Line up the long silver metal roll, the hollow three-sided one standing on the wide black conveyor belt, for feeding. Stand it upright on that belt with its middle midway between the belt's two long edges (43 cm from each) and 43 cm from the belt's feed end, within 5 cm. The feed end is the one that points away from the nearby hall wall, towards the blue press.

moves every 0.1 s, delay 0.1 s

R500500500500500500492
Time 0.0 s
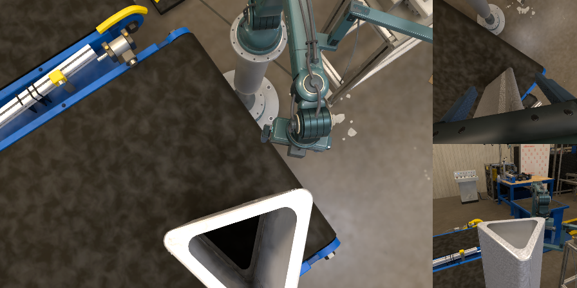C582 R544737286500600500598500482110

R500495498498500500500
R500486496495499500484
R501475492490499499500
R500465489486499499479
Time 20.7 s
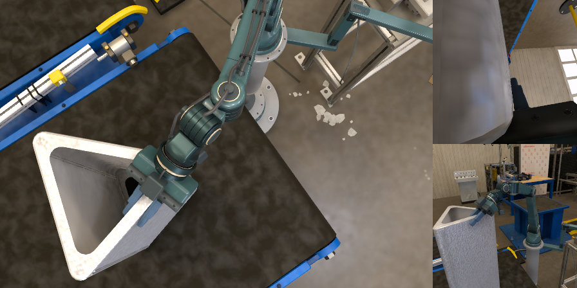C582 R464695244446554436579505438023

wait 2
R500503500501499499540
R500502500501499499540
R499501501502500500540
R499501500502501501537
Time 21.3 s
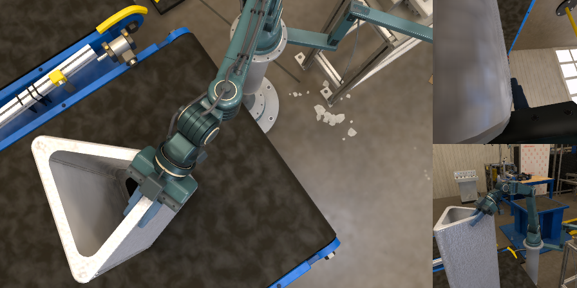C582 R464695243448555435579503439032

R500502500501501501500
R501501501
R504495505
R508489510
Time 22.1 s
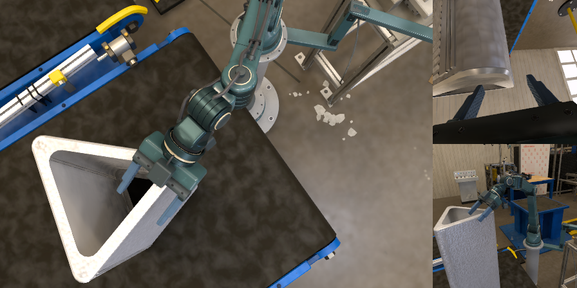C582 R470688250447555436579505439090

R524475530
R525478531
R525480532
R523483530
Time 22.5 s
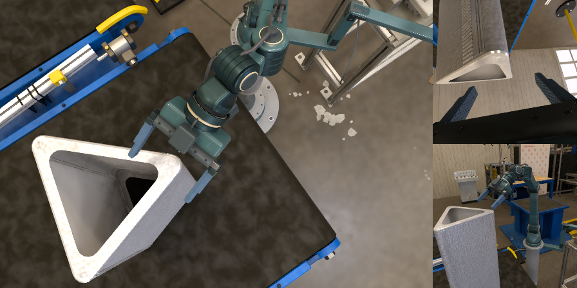C582 R479677263447555436579505439109

R518487524
R514490518
R508495509
hold
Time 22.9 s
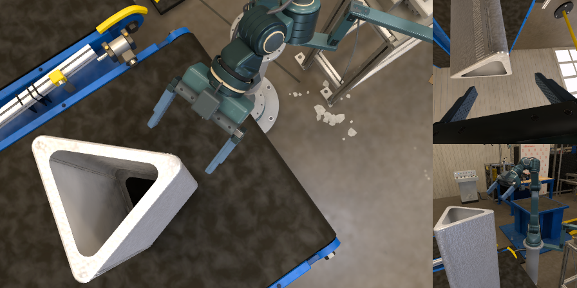C582 R488671273447555436579505439109

hold
hold
hold
hold
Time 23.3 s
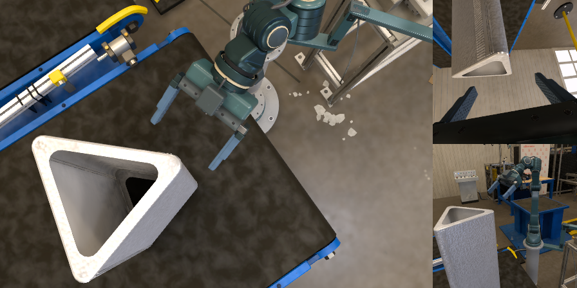C582 R488671274447555436579505439109

hold
hold
hold
hold
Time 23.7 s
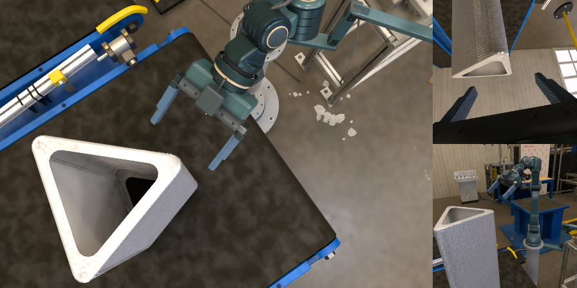C582 R488671274447555436579505439109

hold
hold
hold
hold
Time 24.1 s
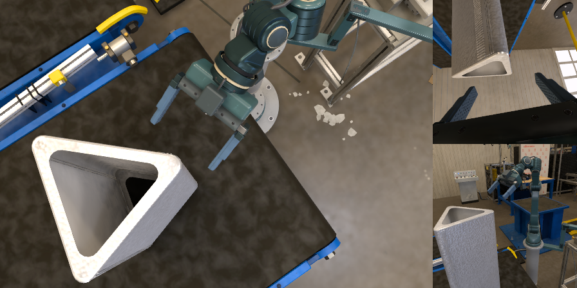C582 R488671274447555436579505439109

done
